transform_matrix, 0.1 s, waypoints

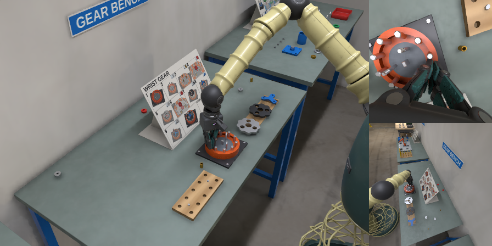R 711 -104 59, 0 0 -100, 84 55 0, 3. Base. Camera 569 972 1019, 18 -76 -62, -98 -22 -1
matrix: -0.546 0.837 -0.002 0.711 0.837 0.546 0.000 -0.104 0.002 -0.002 -1.000 0.059; gripper: 0.003
base: 0.000 0.000 0.000

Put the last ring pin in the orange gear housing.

matrix: -0.545 0.839 -0.001 0.711 0.839 0.545 0.002 -0.103 0.002 0.001 -1.000 0.060; gripper: 0.017
base: 0.000 0.000 0.001
